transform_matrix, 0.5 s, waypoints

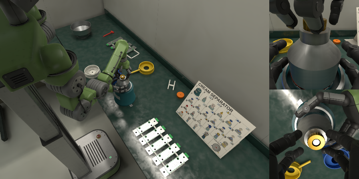R 452 40 1035, -4 1 -100, -79 62 4, 42, tips 19 -29 147, 18 29 146, -18 29 146, -18 -29 146. L 446 41 970, 99 -13 -10, -13 -99 0, 99, tips 18 57 146, 18 -58 146, -18 -58 146, -18 58 146. Base. Camera 58 -735 1919, 34 54 -77, 83 -55 -2
right matrix: -0.617 -0.786 -0.039 0.452 -0.787 0.617 0.015 0.040 0.012 0.039 -0.999 1.035; gripper: 0.042; thumb: 0.019 -0.029 0.147; index: 0.018 0.029 0.146; middle: -0.018 0.029 0.146; ring: -0.018 -0.029 0.146
left matrix: 0.103 -0.130 0.986 0.446 -0.013 -0.991 -0.130 0.041 0.995 0.000 -0.104 0.970; gripper: 0.099; thumb: 0.018 0.057 0.146; index: 0.018 -0.058 0.146; middle: -0.018 -0.058 0.146; ring: -0.018 0.058 0.146
base: 0.000 0.000 0.000

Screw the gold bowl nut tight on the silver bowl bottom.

right matrix: -0.161 -0.987 -0.002 0.447 -0.987 0.161 -0.004 0.041 0.004 0.001 -1.000 1.035; gripper: 0.041; thumb: 0.018 -0.028 0.147; middle: -0.018 0.028 0.147; ring: -0.018 -0.028 0.147
left matrix: 0.101 -0.130 0.986 0.448 -0.013 -0.992 -0.129 0.040 0.995 0.001 -0.102 0.975; gripper: 0.100; thumb: 0.018 0.058 0.146; middle: -0.018 -0.057 0.146
